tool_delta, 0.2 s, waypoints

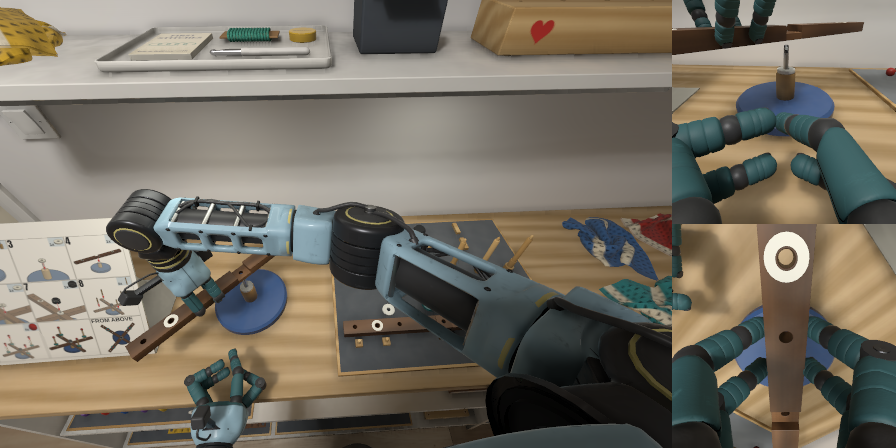R -260 494 276, 2 100 2, -75 0 66, 23, tips 19 -18 130, 19 21 131, -19 21 130, -19 -18 130. L -196 554 185, -7 5 100, 100 -1 7, 0, tips 1 0 132, 19 -13 106, -19 -13 105, -19 13 105. Base. Head -24 46. Camera 626, 0 72 70, 100 0 0

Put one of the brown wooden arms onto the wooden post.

R500500510500500500485t500526488i500456470m500457470r500541473 L500501500500500500500t500500500i500500500m500500500r500500500 B500500500
